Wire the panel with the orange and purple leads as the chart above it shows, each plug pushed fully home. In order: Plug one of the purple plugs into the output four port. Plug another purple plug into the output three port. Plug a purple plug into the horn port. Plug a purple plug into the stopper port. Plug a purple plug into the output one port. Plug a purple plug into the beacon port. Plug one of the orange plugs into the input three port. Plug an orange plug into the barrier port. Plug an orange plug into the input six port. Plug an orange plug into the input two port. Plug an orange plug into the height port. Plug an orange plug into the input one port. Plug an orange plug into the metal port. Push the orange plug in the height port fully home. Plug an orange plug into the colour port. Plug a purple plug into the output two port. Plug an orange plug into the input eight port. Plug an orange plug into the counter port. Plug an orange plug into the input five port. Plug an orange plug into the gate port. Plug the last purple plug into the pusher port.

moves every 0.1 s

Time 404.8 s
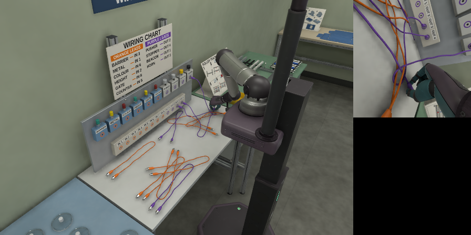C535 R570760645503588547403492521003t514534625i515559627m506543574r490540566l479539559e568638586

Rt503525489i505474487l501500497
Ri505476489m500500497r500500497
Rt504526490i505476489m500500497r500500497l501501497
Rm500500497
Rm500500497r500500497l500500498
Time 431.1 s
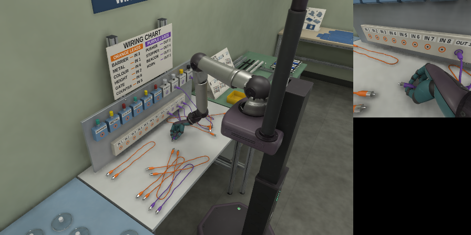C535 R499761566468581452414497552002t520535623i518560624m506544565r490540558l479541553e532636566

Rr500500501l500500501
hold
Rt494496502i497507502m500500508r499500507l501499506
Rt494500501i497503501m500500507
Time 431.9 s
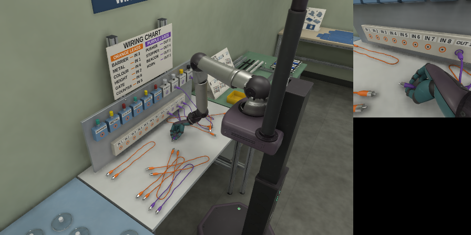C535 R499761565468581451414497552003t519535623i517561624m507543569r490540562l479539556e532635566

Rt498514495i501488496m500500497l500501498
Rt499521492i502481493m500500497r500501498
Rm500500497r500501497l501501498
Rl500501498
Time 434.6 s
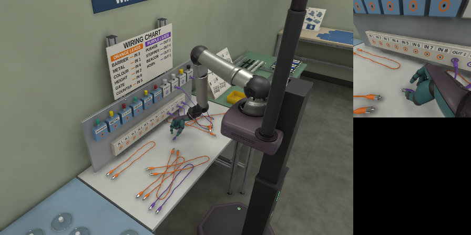C535 R499753564470582451414499551012t515528624i515566626m506543574r491540566l479539560e532627565

R499526498
R501521498e496523499
R501513499e496515498
Re496507497
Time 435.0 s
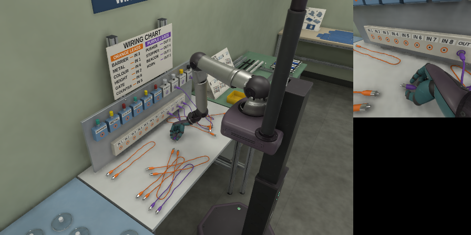C535 R499760564469581450414498550012t516528624i515566626m506543574r491540566l479539560e532635566

hold
R501503499t498500500
Rt497500500
hold
Rt498504500i500495500
hold
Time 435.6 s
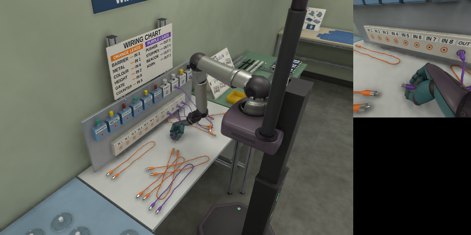C535 R499760564469581450414498550011t517528624i516565626m506543574r491540566l479539560e531635565

Ri500494500
Rt498505500i500493500
Ri500492499
Rt498504500i501491499
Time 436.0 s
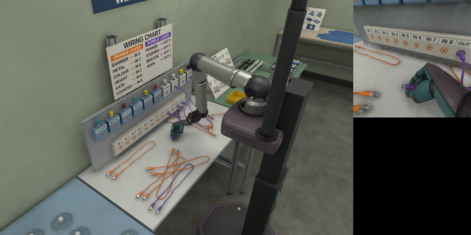C535 R498760564468581450414497551004t517532625i516560626m506544574r491540566l479539560e531635565

Rt498505500i501492499
R502503498t499509497i502488496m500500499l500500499
R502501498t500519493i504479491m500500497r499500497l500500497
R502492498t501528487i505470484
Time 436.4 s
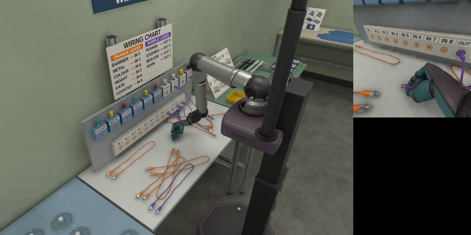C535 R499760564469581450414498551001t517534624i521557626m506544572r490540564l479539558e531635565

R502478500t501530486i504469483m500500497r500500497l501501497
R504462501501502500500t504527488i500473486m500500497r500500497l501501498
R510452503500506500500t507519493i501481492m500500497l501501498
R525452506500515500500t508515495i502487495m500500497r500500497l500500498
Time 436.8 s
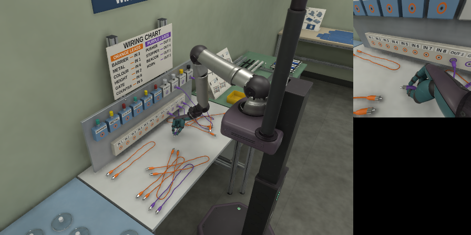C535 R500748565467581452416498554001t514534624i516556626m506544569r490540561l479540555e532625565

R540456511499524500500m500500497l500500498
R554462517499532500500t504517494i502484494m500500497r500501497l500500498
R562464522499537500500t503520493i503481492m500500497l500501498
R563465526499540500500t503522492i504478491m500500497r500501498l500501498e530470508
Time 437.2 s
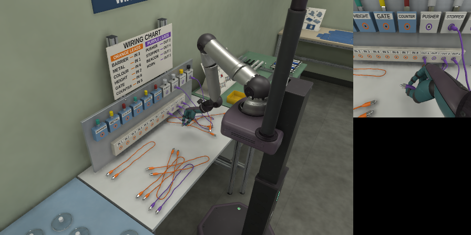C535 R517735572452581467442499581001t517535624i520557626m506544565r490541558l478541552e541611568

R560463529500541500500t503525490i504474488m500501498r500501498
R553463534500542500500t504527488i502471485m500501498l500501499
R546462539500542500500t505530486i507469484r499501499
R537463546499542501500r499502499
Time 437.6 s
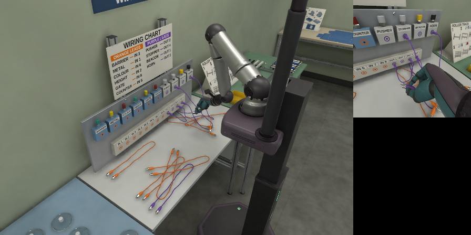C535 R535722585442581494488499599000t517535624i516557626m506545563r490542556l478542551e550599568

R530462551500542501500
R521461557500542501500
R515460560500541500500e493460460
R506462559500538500500e485468458
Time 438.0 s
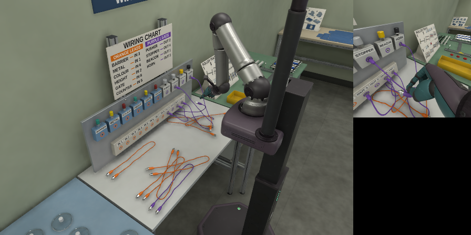C535 R543709606445581522536499593000t520542622i517550624m506545563r490543556l478542551e554585559

R499466553500534500500t499523489e477479460
R491476545500526501500e474491468
R486484537500519501500t495499503i500501502m500499512r501497510l501497509
R480492531500511501500
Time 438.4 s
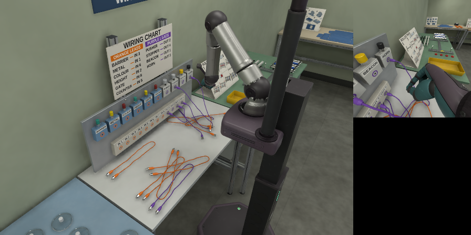C535 R540701622453580537562500579000t518540624i517552626m506543569r490541561l479540555e547580548

R476497527500506500500t496501502
R473501525t498508497i501491497m500500502l500500502
R472504525t500519492i503481492m500500497r500500498l500501498
R472506524t502527487i505473486r500500497l501500497
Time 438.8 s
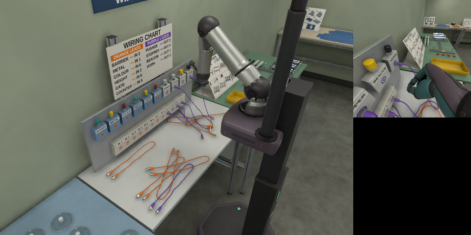C535 R531702631455580538564500576000t516542624i517551626m506544572r491540564l479539558e538585545

R473506522t503531485i506469483m500500497l501500497
R477505517m500500497r500500497l501500497
R483503512t504530485m500500497r499500497
R491501507i506469483m500500497l500500498
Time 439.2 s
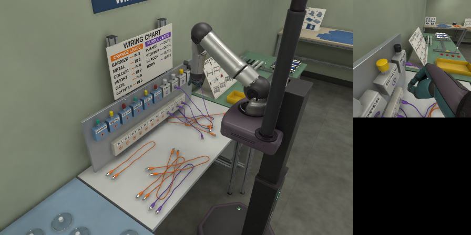C535 R523704636455581538564500577000t514543624i517551626m506544568r490540561l479539555e531591543

R495499505i506469483m500500497r500500497l500500498
R498499503t505528486i506470484m500500497l500500498
R498499503t504526487i505472485m500500497r500501498l500501498
Rm500501498
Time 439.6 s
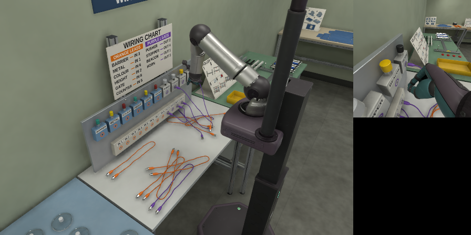C535 R522703638455580538564500577000t514543624i517551626m506544565r490540558l479540553e530593543

R499499500m500501498r499501499l500501499
Rt504528486i505471484r500501499l500501499
Ri506470484r500501499
Rr500501499l500501499
R501500500i506471484r500501499
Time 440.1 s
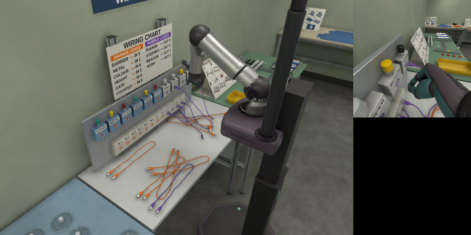C535 R521703638455580538564500577000t514543624i517551625m506545563r490542556l478542551e529593542

Rt504523489i505475488
Rt504524489i505474487r500501500
Rt504525488i505473486
Rt504524489i505475488m500500501l501500501
Ri505474487
Ri504475487
Rt504522490i504477489
Rt504525488i505474487
Rt505528486i505471484
Rt505527487i505472485m500500499
Rt505527487
Ri505472485l500500499
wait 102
R509492494i505472485
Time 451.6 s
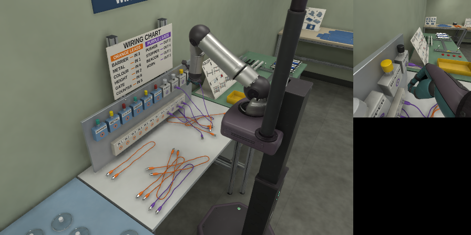C535 R521703638455580538564500577000t513543624i517550625m506545563r490543557l478542551e529593542

R518485488t504519491i503480490m500500502r500499501l500499501
R531479479t503502498i500500499m500500506r500498504l501497503
R541479471t502488500i498512500r500498508l501498505
R552483463t501486501i498514500m500500506l500499504
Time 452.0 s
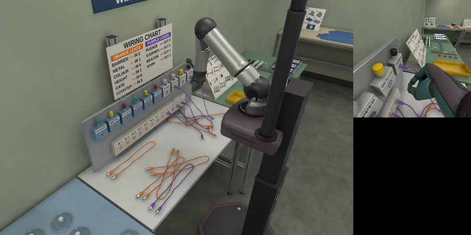C535 R530698632455580539564499576000t515541623i517554625m506544568r490541561l479539554e537584542

R558490457500497500500t500488501i498511500m500500505l500500503
R550500455500487500500m500500502r500500502
R536509456500476500500m500500502r500500502l500500502
R520517459500466500500e554499537
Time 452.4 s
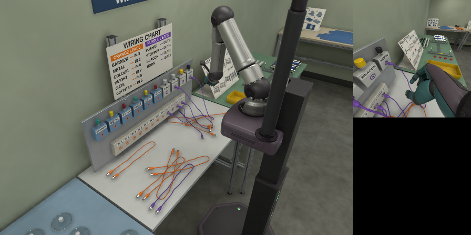C535 R547697618451581533555499583011t515529624i515564625m506545572r490540565l479539557e556574548

R509523462499460500500l500500502e547511541
R502527464499457500500m500499501
R499530466499456500500
R498530468500455501500
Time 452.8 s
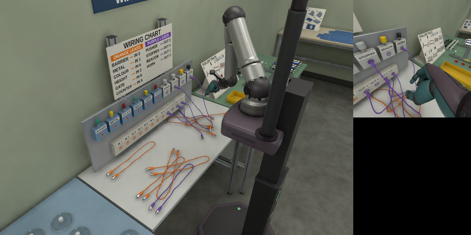C535 R548705604442581507511499599011t515529624i515564625m506544574r490541566l478539559e570579561

R498529469500455500500
R498530469500455500500
R497531469500455500500
R496532470500455500500e498536524
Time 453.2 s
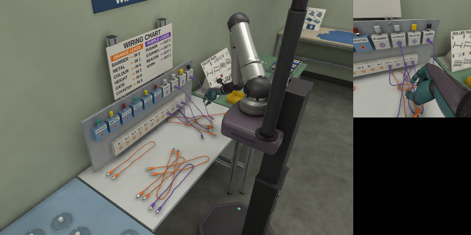C535 R547715593446581477459499591011t515529624i515564625m506544574r490541566l478539559e577589572

R494531472501455500500
R493530473501456499500
R492530472501456499500
R491532473501458499500
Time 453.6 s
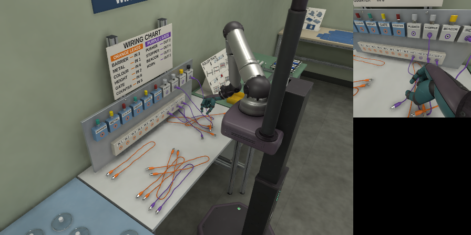C535 R545726582465582454419498559011t515529624i515564625m506544574r490541566l478539559e573601578

R490534476500461500500
R491537480500469500500
R494539485500476500500
R497537490500484500500
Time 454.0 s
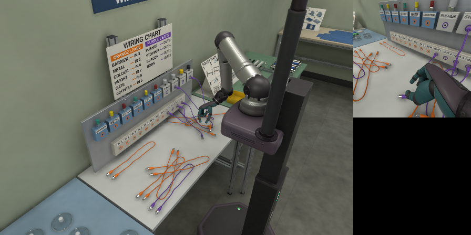C535 R543738575486582444402499522011t515529624i515564625m506544574r490541566l478539559e564614581

R498533495501490500500
R499524498501494500500
hold
hold
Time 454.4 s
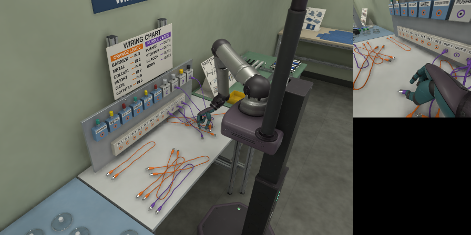C535 R543747574492582443401498512011t515529624i515564625m506544574r490541566l478539559e561623583

hold
R500508496
R499517492500501500500
R498526488
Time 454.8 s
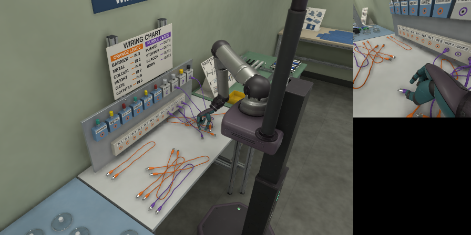C535 R543750573492582443401498512011t515529624i515564625m506544574r490541566l478539559e561626583

R499530488
R500529491
R501525496
R501515499
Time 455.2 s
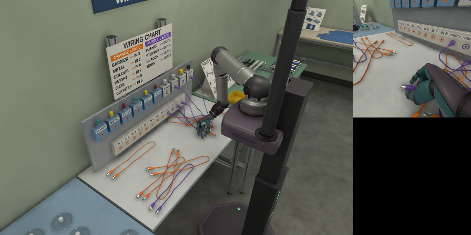C535 R542760570491582443401499513011t515529624i515564625m506544574r490541566l478539559e562635584

hold
R502505498
Rt496500500i499501500e503503501
hold
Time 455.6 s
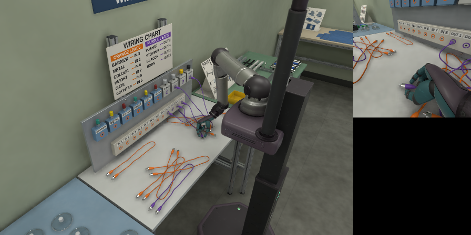C535 R542760570491582443401498513010t518529624i516564625m506544574r490541566l478539559e562636584

Rt495500500
Rt497502500i500498500r500500499
Rt498509498i501491498m500500498r500500498l501500499
Rt499518495i502483495m500500497r500500497l501500497
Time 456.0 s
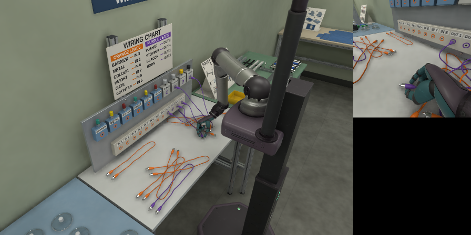C535 R542761570491582443401498513005t518532624i516561624m507544573r490541565l479539559e562635584

Rt500524491i503477491m500500497r500500497
Ri503481492m500500497r500500497
Rt499520492i503481492m500500497r500500497l501500498
Rm500500497r500500497l501501498
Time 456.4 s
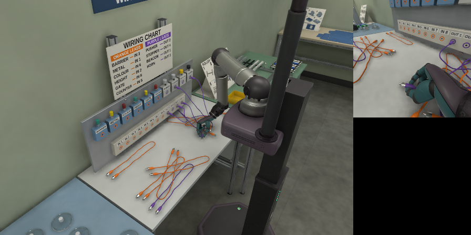C535 R542761570491582443401498513001t519535623i516559624m507544569r490540561l479539555e562636584

R502503498m500500497r500500497l500501498
Rm500500497r500500497l500500498
Rm500500497l500500498
Rm500500497r499501498l500501498
R503502498t500522491i504478491m500500497
R505497495t500524490i504477490m500501498r500501498l500501499
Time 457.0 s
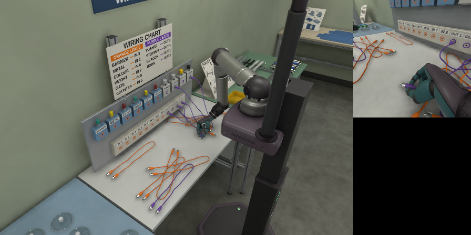C535 R542761570491582443401498513001t518535623i516559624m507544564r490541558l479541552e562636584

R508492490t500525489i505475488r500501499l500501499
R512486484i504474488
R515484481500501500500t501518493i502481492m500501499r500501499
R518486478500502500500t501510497i502489497l500500499
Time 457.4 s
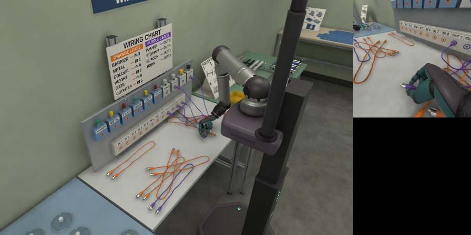C535 R546757566491582444401498513001t517535623i516558624m507545563r490542556l478542551e563632584

R520488475i501490497r500501499
R522490471500503500500
R522492470e516494504
R520493473500502500500t501513496i502488496e517496504
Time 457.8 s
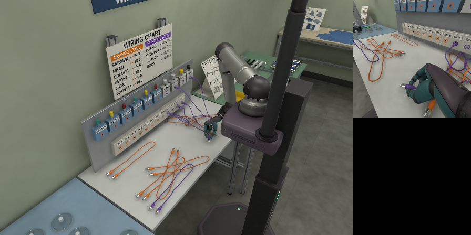C535 R553754557489582444401498516003t517534624i516559625m507546562r490543556l478542550e568628585

R516495479499502500500
R510497487
R505498493
hold
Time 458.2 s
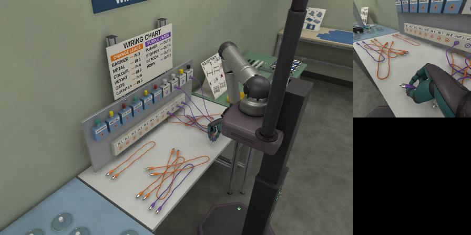C535 R557753552488582444402499518003t517535624i516559625m507546562r490543556l478542550e571628586

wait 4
R500500499
R500501499
hold
hold
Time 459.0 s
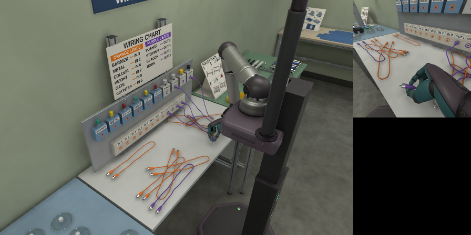C535 R557753552489582443402499518003t517535624i516559625m507546562r490543556l478542550e571628586

hold
R499492501501505500500
R498482503501511500500
R496468507501519500500t502512496
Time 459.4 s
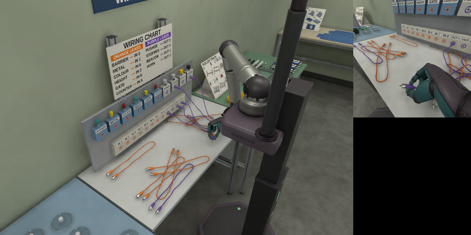C535 R556749552484582445403499525003t517535624i516559625m507546562r490543556l478542550e573626586

R495458510501526500500
R492451514501531500500
R491448517501533499500
R491448525501535499500
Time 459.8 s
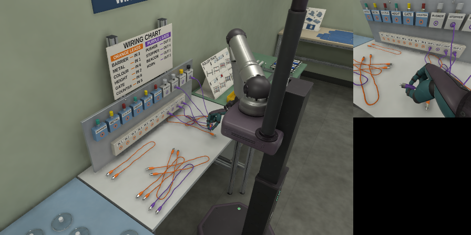C535 R552733558467583455418499557003t517535624i516559625m507546562r490543556l478542550e580610583

R493449533500538499500
R495452543501541500500
R495456548501543500500
R495460552501543499500t502516495i503485495
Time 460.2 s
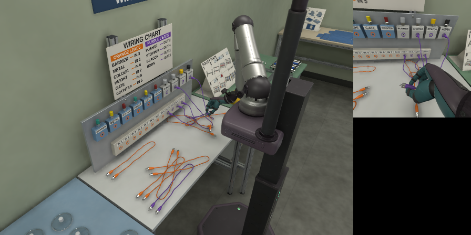C535 R549717574451584476454499589003t518535624i516559625m507546562r490543556l478542550e583592575

R494464554500544499500t502519493i503483493
R495467556500544498500t502521492i503480492
R495470557500544498500t503524490i504477489
R494475558500544498500t503526489i505474488
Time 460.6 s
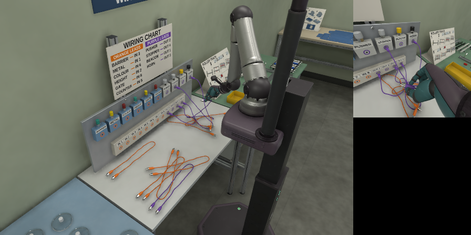C535 R548706594447585503504500600001t518536624i516558625m507546562r490543556l478542550e578578562

R493481558500544499500t503528487i506473487
R492487558500543499500
R491490556500539499500
R486493549500532499500
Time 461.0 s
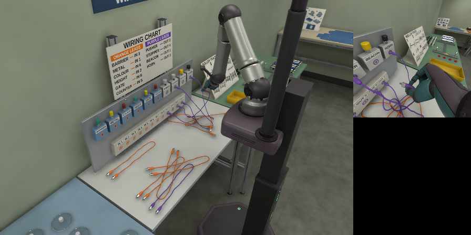C535 R545702615455585527551500586001t519536624i516558625m507546562r490543556l478542550e562575553

R481495541500523499500
R477498533500515499500
R474499529500509499500
R472502526
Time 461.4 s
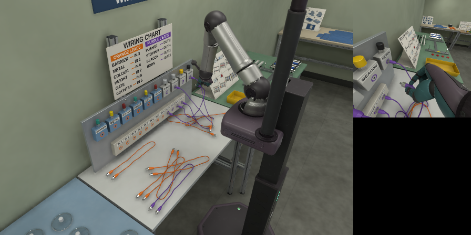C535 R538701627461586534566500575001t520536624i516558625m507546562r490543556l478542550e546580546

R471504524t499520492i504480491e463524490
R472506522t497512496i502487496e464526490
R473505520t497511496i501488496
R477503517t498512496i500488495
